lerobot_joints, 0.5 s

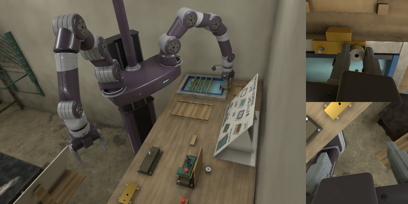R joints 43 24 7 115 0 34 -43, 321 -432 297, 0 0 -100, 0 -100 0, 94. L joints 75 45 55 61 0 20 -53, 160 562 53, 0 -1 -100, 37 -93 1, 24. Torso joints 892. Base. Camera 956 -471 904, -71 39 -59, 57 81 -15
{"right_j1.pos": 43.0, "right_j2.pos": 24.4, "right_j3.pos": 7.4, "right_j4.pos": 114.6, "right_j5.pos": 0.0, "right_j6.pos": 33.7, "right_j7.pos": -43.0, "right_grip.pos": 100, "left_j1.pos": 75.1, "left_j2.pos": 44.6, "left_j3.pos": 54.6, "left_j4.pos": 60.8, "left_j5.pos": 0.0, "left_j6.pos": 20.4, "left_j7.pos": -53.2, "left_grip.pos": 26, "t1.pos": 891.9, "forward.pos": 0.0, "left.pos": 0.0, "turn_left.pos": 0.0}

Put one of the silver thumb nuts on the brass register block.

{"right_j1.pos": 43.0, "right_j2.pos": 24.4, "right_j3.pos": 7.4, "right_j4.pos": 114.6, "right_j5.pos": -0.1, "right_j6.pos": 33.7, "right_j7.pos": -43.0, "right_grip.pos": 100, "left_j1.pos": 75.0, "left_j2.pos": 44.5, "left_j3.pos": 54.6, "left_j4.pos": 60.9, "left_j5.pos": 0.1, "left_j6.pos": 20.2, "left_j7.pos": -61.7, "left_grip.pos": 19, "t1.pos": 892.0, "forward.pos": 0.0, "left.pos": 0.1, "turn_left.pos": 0.0}
